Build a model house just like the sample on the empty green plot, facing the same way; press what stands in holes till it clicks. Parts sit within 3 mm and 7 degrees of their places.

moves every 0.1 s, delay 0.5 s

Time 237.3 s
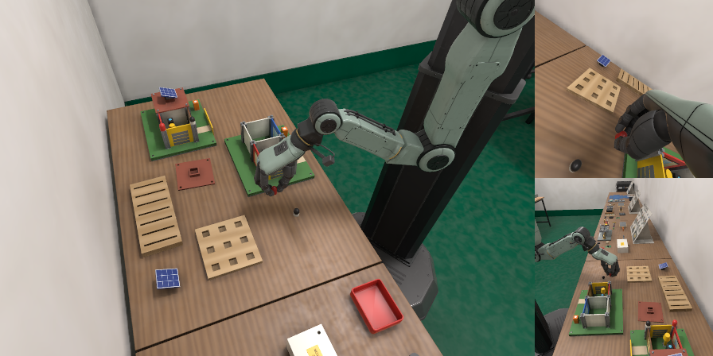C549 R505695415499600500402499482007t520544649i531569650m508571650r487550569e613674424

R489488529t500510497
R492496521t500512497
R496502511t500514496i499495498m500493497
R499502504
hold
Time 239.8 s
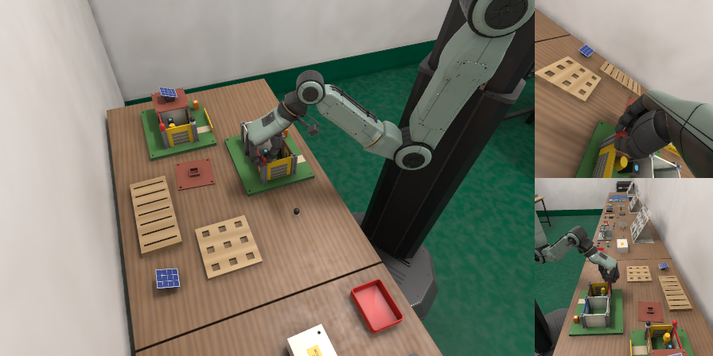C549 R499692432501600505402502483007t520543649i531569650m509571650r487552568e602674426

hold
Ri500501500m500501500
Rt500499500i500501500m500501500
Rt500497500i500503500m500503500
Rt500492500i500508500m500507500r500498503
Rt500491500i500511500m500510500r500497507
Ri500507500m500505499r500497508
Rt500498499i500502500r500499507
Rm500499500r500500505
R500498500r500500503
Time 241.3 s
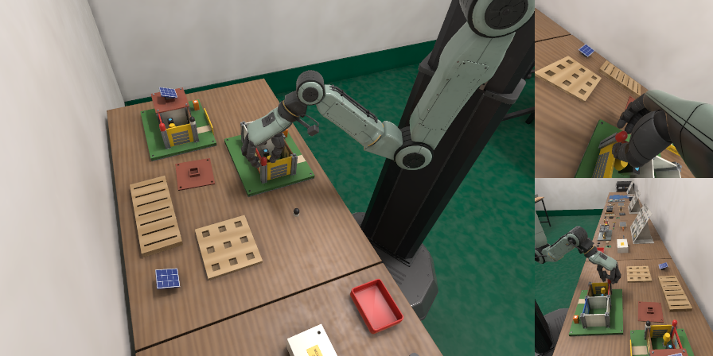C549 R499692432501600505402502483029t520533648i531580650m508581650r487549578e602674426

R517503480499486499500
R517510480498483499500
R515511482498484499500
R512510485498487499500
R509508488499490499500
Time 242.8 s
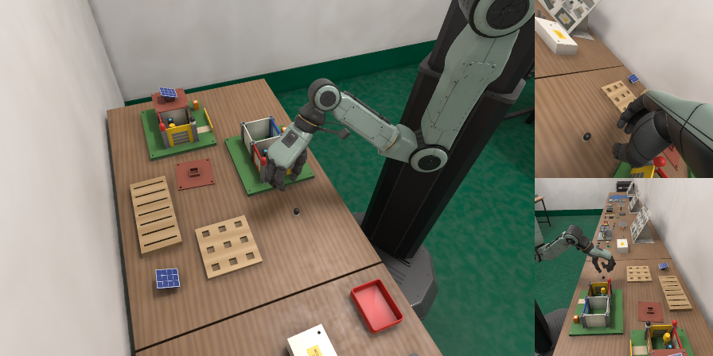C549 R518696409500600501428501431029t520533648i531580650m508580650r487549580e613674424

R501509499500500500500
hold
hold
hold
hold
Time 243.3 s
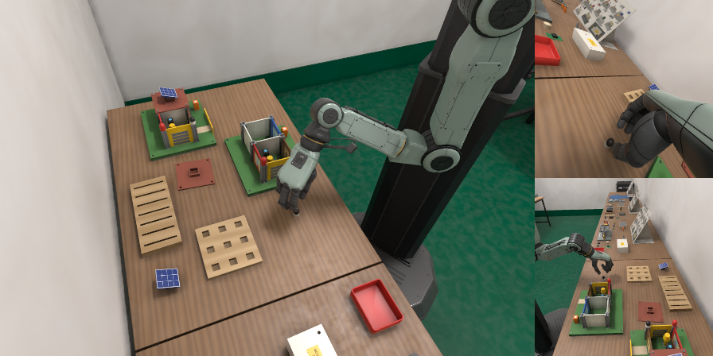C549 R523706402500600500435500424029t520533648i531580650m508580650r487549580e621674424

R500503500
R500507500
R500511500
R501514500
R500516500
R500515500
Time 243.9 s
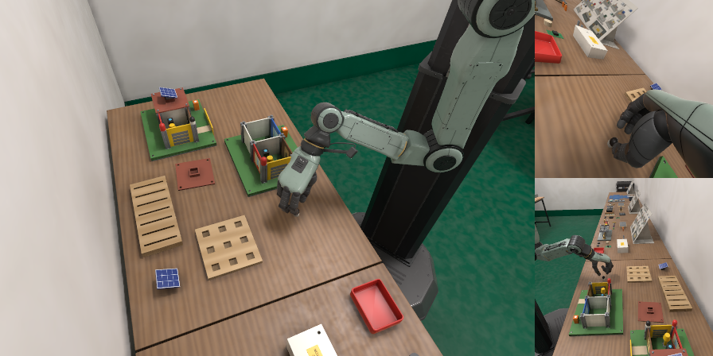C549 R523707402500600500435500424029t520533648i531580650m508580650r487549580e621674423

R500508500
hold
R500500500
hold
hold
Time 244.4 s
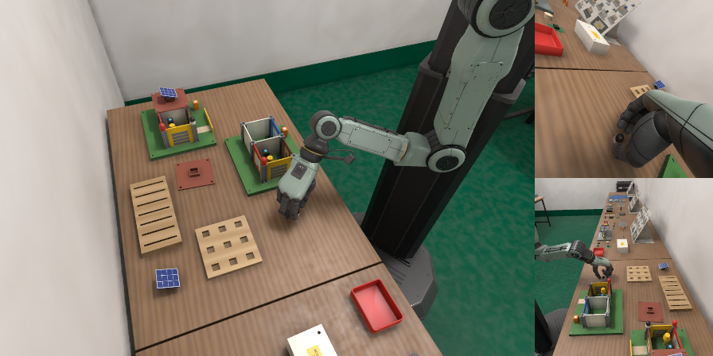C549 R523716402500600500435500424029t520533648i531580650m508580650r487549580e623674423

hold
Rt500502500i500497500m500496500
Rt500503500i500496500m500495500
Ri500496500m500495500
Rt500503500i500496500m500495500
Ri500496500m500495500
Rt500503500i500496500m500495500
Rt500503500i500496500m500495500
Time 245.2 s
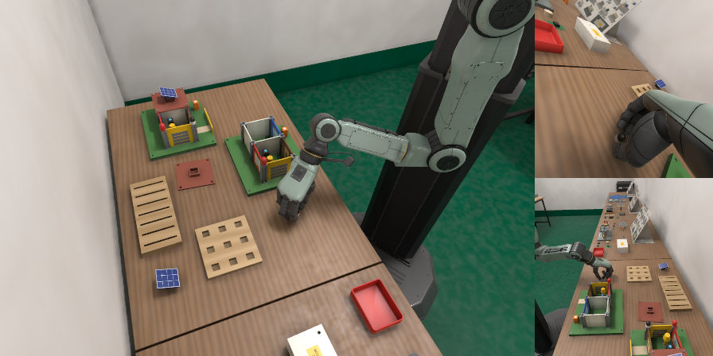C549 R523716402500600500435500424024t520534648i531578650m508577650r487549580e623674423

Rt500503500i500495500m500495500
Rt499500500i500495500m500497499
Rt499498500i500495500m500500499
Ri500495500
Ri500495500
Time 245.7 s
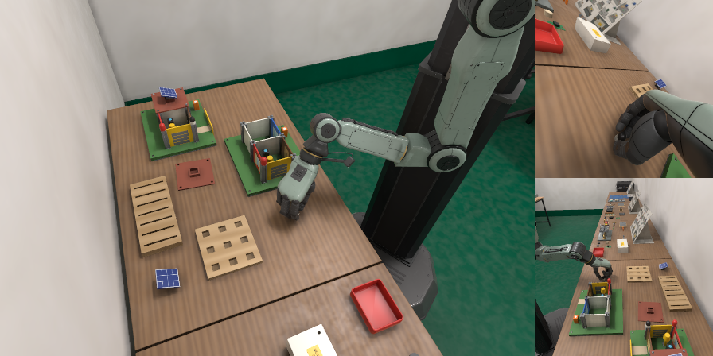C549 R523716402500600500435500424013t520538648i531571650m508570650r487549580e623674423

Rt501506499i499499499m500498499r500500499
Rt501510498i499499499m500496499r500500496
Rt501508498i499500499m500497499
R500496500i499498499r500500496
R500488501t501507498i499496498m499496498r500500497
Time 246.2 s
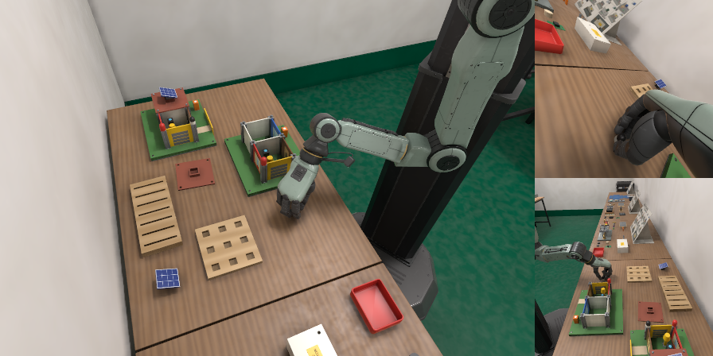C549 R523716402500600500435500424011t519536649i531565650m508568649r487549580e623674423

R500478508r500500497
R499471519500501500500r500501497
R499469528500505500500t501508498r500501497
R499471534500510500500t501509498i499496499m500495499r500501497
R499476533500511500500t501510497m500495498r500501497
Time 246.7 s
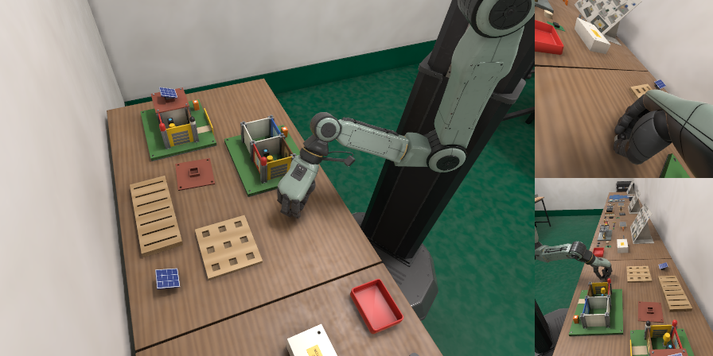C549 R523712403500600500435500424008t520539648i531566650m508568649r487549574e623674423

R499484526500509499500t501511497i499495498m500494497r500501497
R499490518501506499500i499494498m500493497r500501498
R499492513501504500500t501511497r500501499
R499491515500505500500t501509498i499495499m499494498
R499487524500508500500t500507498i499497499m499495498
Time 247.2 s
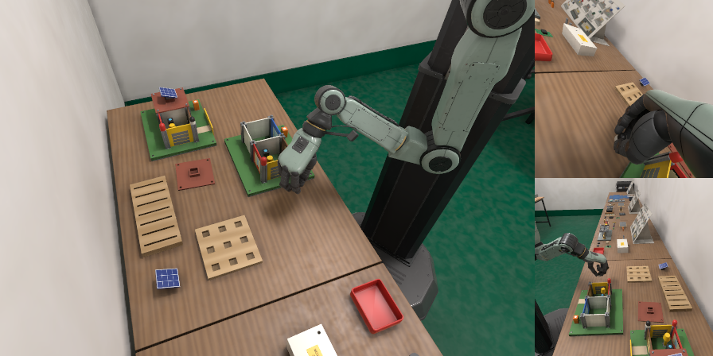C549 R523698417499600499427498432008t520540648i531566650m508567650r487550570e619674422

R499484531500510500500t500508498
R499484534500509500500
R499489530501506499500t501510497i499496498
R499497520501503499500t501511497i499495498m500494497
R499502510t501512497
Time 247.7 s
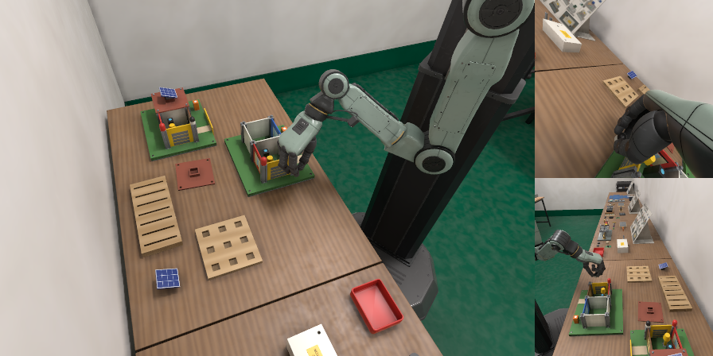C549 R523692427499600499419498441008t520539648i531565650m508567650r487551568e616674422

Rt500510498i499496499
Rt500507498i499497499m500495498
hold
Rt500508498
hold
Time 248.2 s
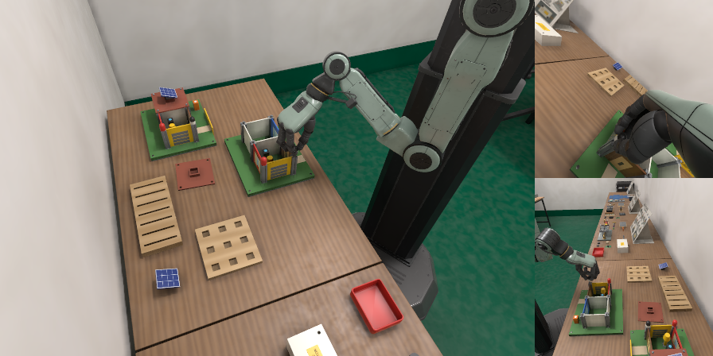C549 R522688441499600499414498450007t520540648i531565649m508567650r487552568e611674424

hold
R500501500501500503500
R500502499501500506500
R501502499501500505500
hold
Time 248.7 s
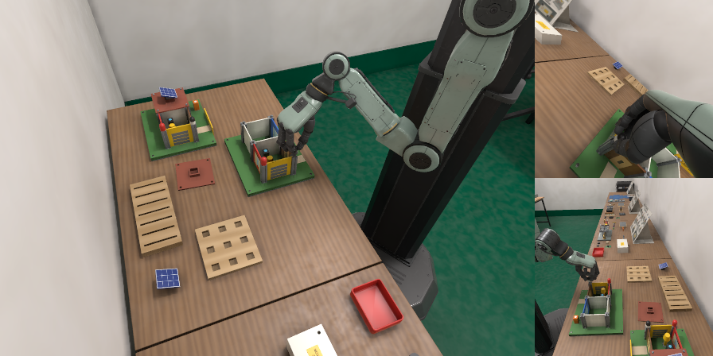C549 R522688441499600499414499450008t519539648i531565650m509567650r487552568e611674424

R500501500
R499502500
R500505500
R500506500
R500506500
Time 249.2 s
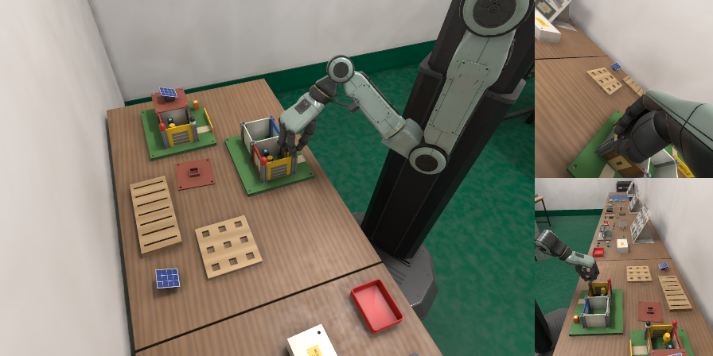C549 R522689440493600501414494450008t519539649i531565650m509567650r487552568e615674422

R500505500
R500503500
hold
Rt501509497m499494497
Rt501511497m499493497
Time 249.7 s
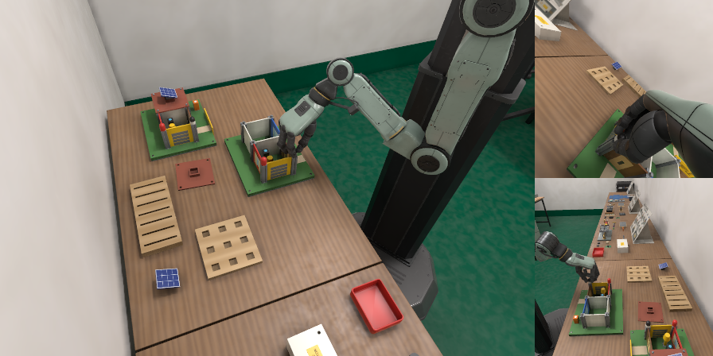C549 R522691440493600501414494449008t519539649i531565650m509567650r487552568e616674421

Rt500508498m499494497
Rt500503500i500499500m500498500
Rt500499500i500501500m501500500
Rm501501500
Rt500499500i500501500m500501500
Rt500499500i500501500m500502500
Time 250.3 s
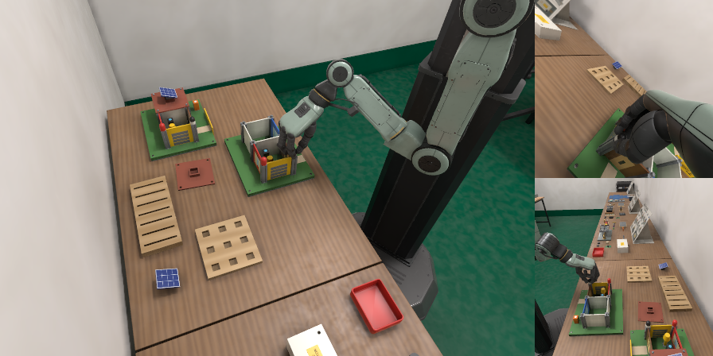C549 R522692440493600501414494449008t519539648i531565650m508567650r487552568e616674421

Rt500497500i500503500m500504500
Rt500493500i500510500m500510500r500499503
Rt500491500i500515500m500512500r500497507
Rt500490500i500514500m500512500r500497508
Rt500491500i500511500m500509500r500499507
Rt500495500r500500505
Rt500499500
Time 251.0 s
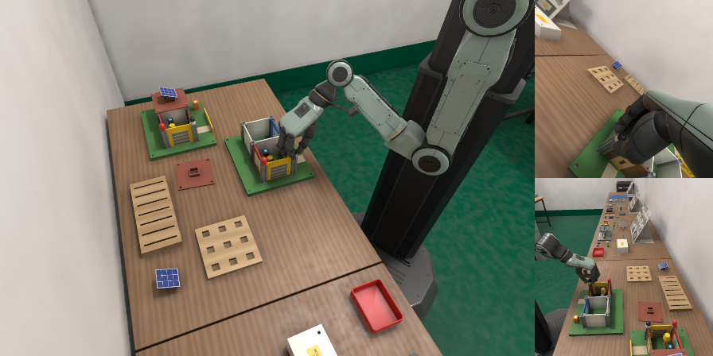C549 R522692440493600501414494450023t519533649i531573650m509576650r487551570e616674421

Rt500501500
R500499500r500500501
R500491500t500501500
R498482500
R485478501
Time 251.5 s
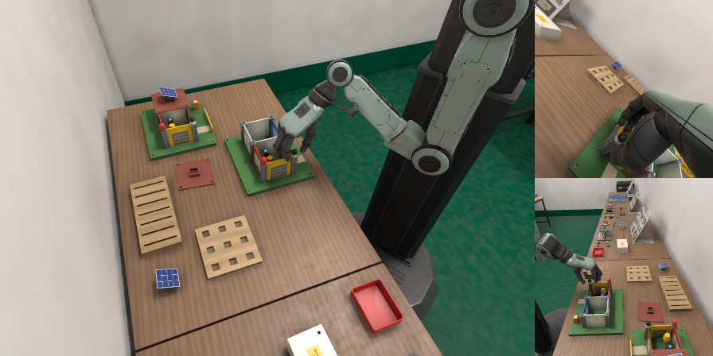C549 R522692440493600501414494450044t519524649i531587650m509587650r487549579e616674421

R470480501500501500500
R458490501499503499500
R450501501499505498500
R448508501499507499500
R448511500499507500500
R449513500500506500500
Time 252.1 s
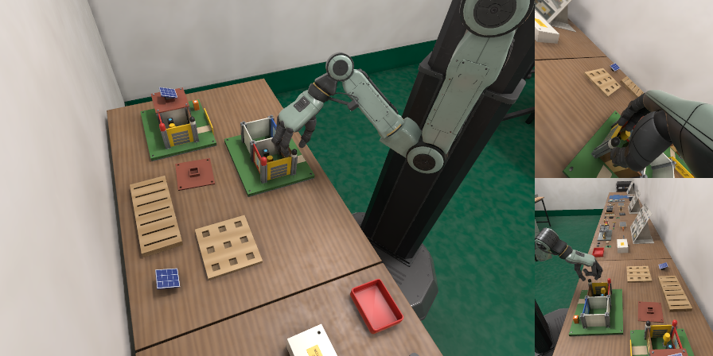C549 R516683441493600501413494450043t519525649i531587650m509587650r487548580e607674426

R448513501500506500500
R448513501500507500500
R448513501500507500500
R449513501500507500500
R451514501500507500500
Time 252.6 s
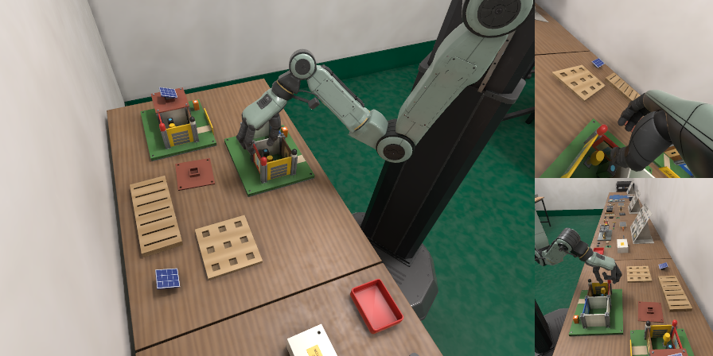C549 R490686441496600500409497459043t519525649i531587650m509587650r487549580e587671433

R454516501500506500500
R458519501500505501500
R465523501501504501500
R473526501
R484524501
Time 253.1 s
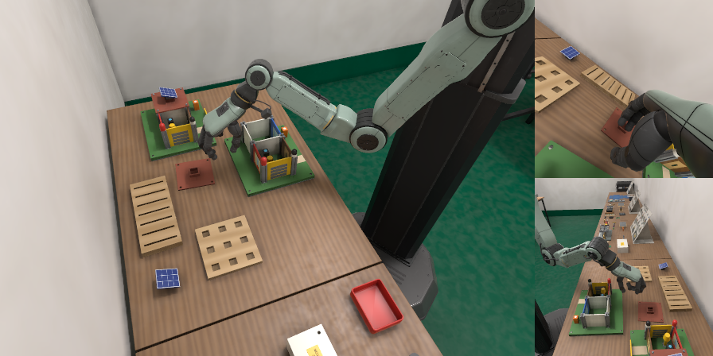C549 R462694442500600500404500471043t519525649i531587650m509587650r487549580e566663435

R494519501500500502500
R499511500
hold
hold
hold
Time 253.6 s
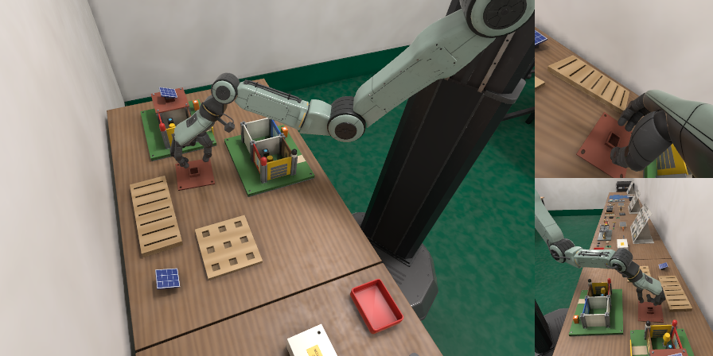C549 R442705442502600500403501477043t519525649i531587650m509587650r487549580e553656436

hold
R501503501
R501507501
R501513500
R500516500500500501500
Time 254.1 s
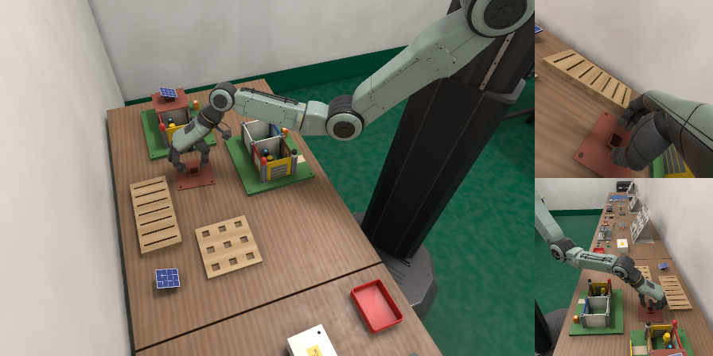C549 R442709442500600500403500477043t519525649i531587650m509587650r487549580e554656436

R500511500
R500504500
hold
hold
hold
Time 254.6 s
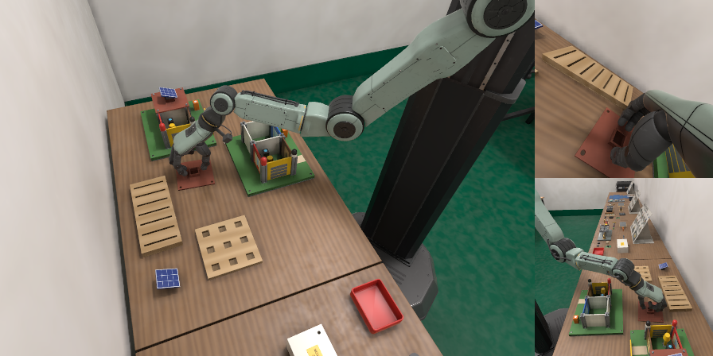C549 R442714442499600500403499477043t519525649i531587650m509587650r487549580e554656436

Rt500503500i500497500m500496500
Rt500505500i500496500m500495500
Ri500496500m500495500
Rt500505500i500496500m500495500
Rt500505500i500496500m500495500
Rt500505500i500496500m499500500
Rt500505500i499500500
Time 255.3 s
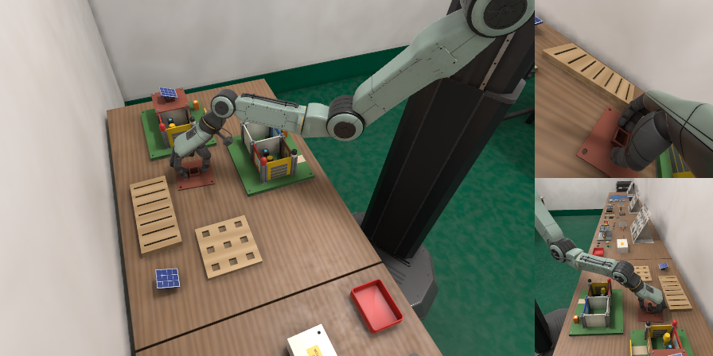C549 R442715442499600500403499477041t519525649i531585650m509585650r487549580e554656436

Rt500501500i499500500m500498499
Rt501506498i499497499m500494498r500500499
Rt501511497i499493498m500491497r500500496
Rt501515496i499492498m500491497
R501496500r500500496
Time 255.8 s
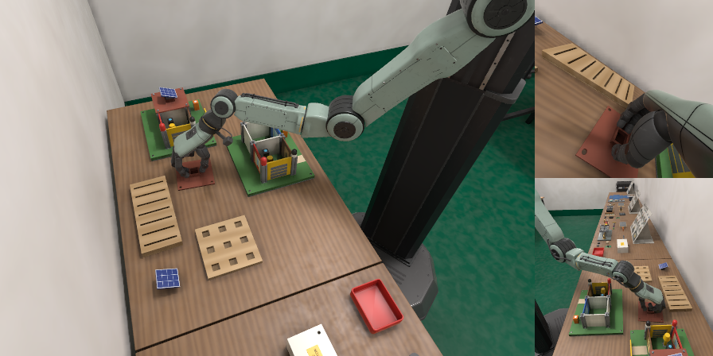C549 R442715442499600500403499477031t519531649i531581650m508582650r487549580e554656436

R501488500r500500497
R503476502r500500497
R508465504r500501497
R515459508
R524460513500499499500r500501497
R532467517500498499500
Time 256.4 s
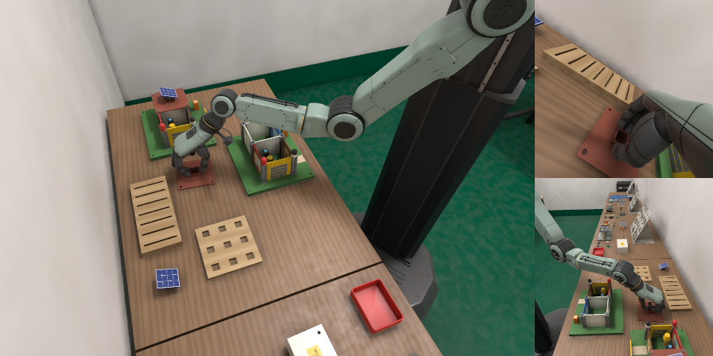C549 R442713442499600500403499477028t519532648i530579649m509579650r487549574e555657436

R538475520500497499500r500501497
R542480523499497499500
R544485524499497499500
R545489524500496499500i500494499r500501499
R545490524500496499500
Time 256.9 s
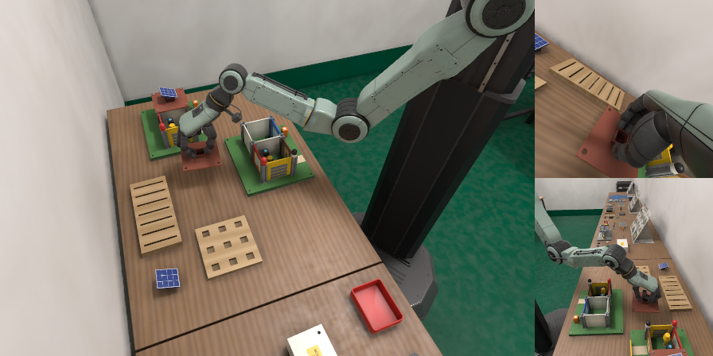C549 R452693448498600500403499476028t519532648i530579649m509579650r487550570e561660438

R543491523500497498500
R541492522500497498500
R539496521
R536501519499498499500
R527506515
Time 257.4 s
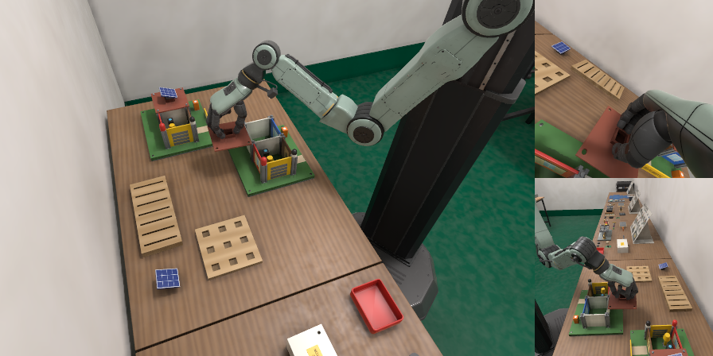C549 R478685462498600500405498469028t519532648i531579650m509579650r487551567e575666441

R515511509
R506511503
R501506501
hold
hold
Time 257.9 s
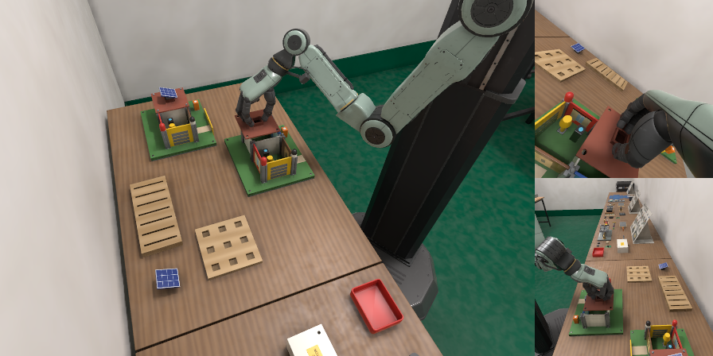C549 R496684471498600499406498466028t519532648i531579650m509579650r487552567e585669443

hold
hold
R500501499
R500502500500500499500
R501505500
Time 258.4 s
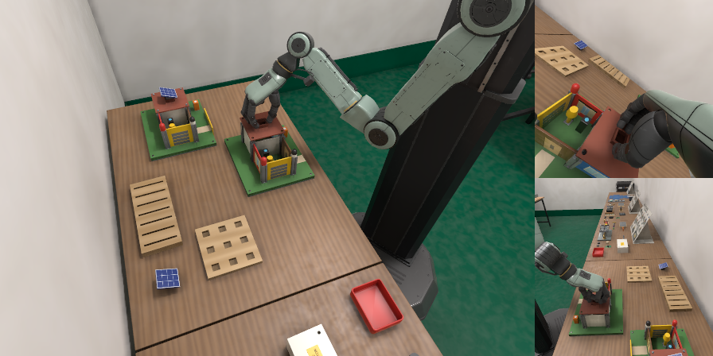C549 R497687472499600499406499466028t519532648i531579650m509579650r487552567e586670442

R500508500
R500509500
R500506500
hold
hold
R500501500t500511498i499495499m499494499
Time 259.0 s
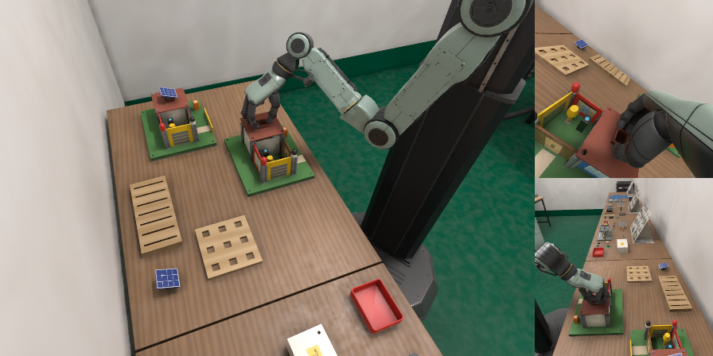C549 R497689472500600499406500466028t519532648i531579650m509579650r487552567e587670442

Rt500504499i500498499m500498499
Rt500499500i500501500m500501500
hold
Rt500499500i500501500m500501500
Rt500499500i500501500m500501500
Rt500497500i500503500m500503500
Rt500492500i500507500m500508500r500499503
Rt500487500i500510500m500511500r500499506
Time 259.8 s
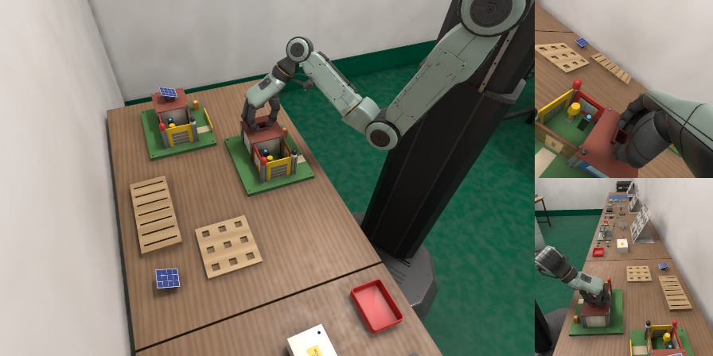C549 R497691472500600499406500466032t519530648i531581650m509581650r487552567e587670441

Rt500483500i500511500m499514500r500499506
Rt500483499i500510500m499515499r500499507
Rt500487499m499512499r500499506
Rt500499500m500508500r500499505
Rt500505501m500499501
Rt500507501m500495501r500499501
Rt500503500m500499500
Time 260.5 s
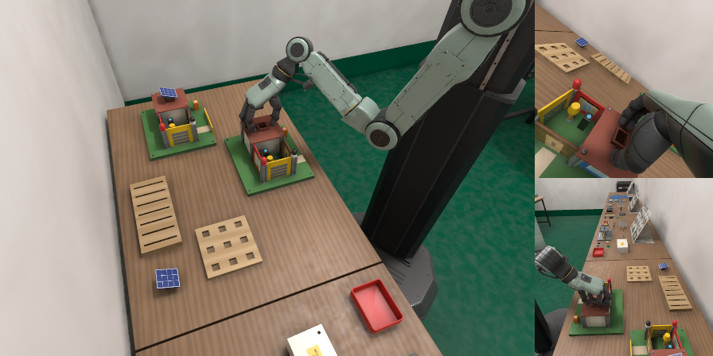C549 R497691472500600499406500466065t519512648i531595650m508597649r487550575e587670441

Rt500508500i499497500m500497500r500500498
Rt501513499i499494499m500495499r500500496
R500499500t501516499i499493500m500493499
R500491499t501509499i500497500m500495499r500500496
R498483495t499490501i501506501m501502501r500500504
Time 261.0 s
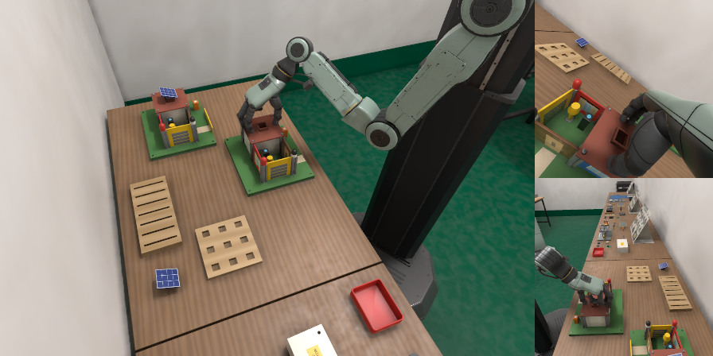C549 R497691472500600499406499466068t519513649i531598650m508601650r487548580e587670441

R491481481499500501500
R484484466r500500504
R480492456499501502500
R479499452499501504500
R479504452499501505500
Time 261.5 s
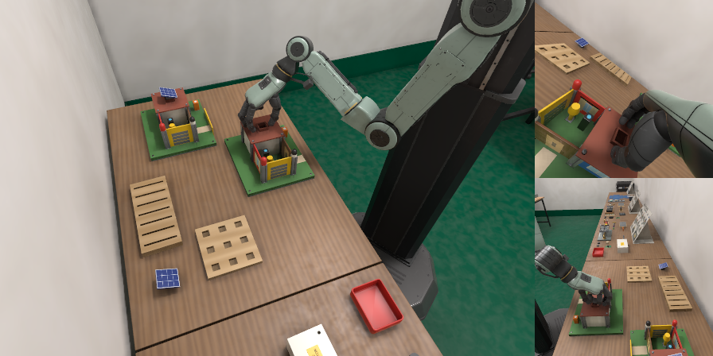C549 R497688471500600499406500466047t520527648i530591650m508595649r487548575e586670442

R479505452498501506500
R479506452498501505500
R478506452498501505500
R478506451498500506500
R479507451498500506500
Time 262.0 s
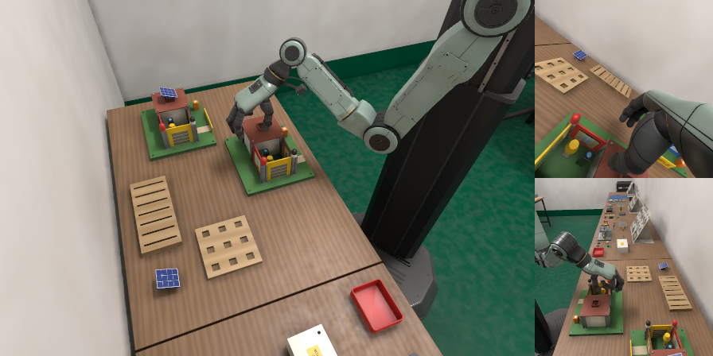C549 R487684450496600498406495467064t519515649i531598650m509598650r487548580e585670435

R479507452498501505500
R479507452498501505500
R478506452499501506500
R478506452499501506500
R478506452498501505500
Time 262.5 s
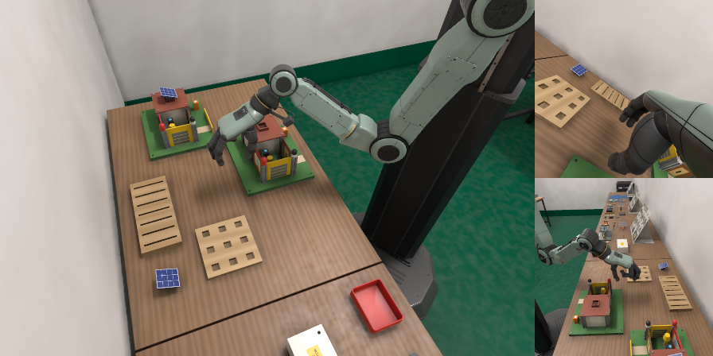C549 R475687424487599496406486469064t519515649i531598650m509598650r487548580e586671428

R478507452498501505500
R478506452498501506500
R478506452498500506500
R478506452498500505500
R479507453498501505500
